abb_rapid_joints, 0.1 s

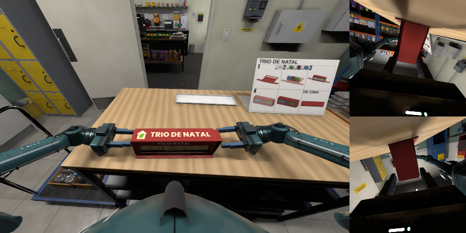R joints 51 70 -76 98 -13 60 -109, 404 -186 81, 0 99 -12, -100 0 0, 63. L joints 44 68 -68 98 -13 60 -110, 403 176 80, 0 -100 -6, 100 0 0, 48. Torso joints 412. Base. Head 0 41. Camera 113 0 447, 75 0 -66, 0 -100 0
T_ROB_R: MoveAbsJ [51.5,69.8,-75.5,98.0,-13.1,60.3,-108.7], vmax, fine, tool0;
T_ROB_R: g_MoveTo 62.6;
T_ROB_L: MoveAbsJ [43.8,67.7,-68.1,97.9,-12.6,60.2,-109.8], vmax, fine, tool0;
T_ROB_L: g_MoveTo 48.4;
Set_torso [411.6];
Set_base [0.0,0.0,0.0];
Set_head [0.0,41.3];

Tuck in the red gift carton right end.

T_ROB_R: MoveAbsJ [51.8,70.3,-75.6,97.8,-14.0,60.7,-108.1], vmax, fine, tool0;
Set_base [0.0,-0.1,0.0];
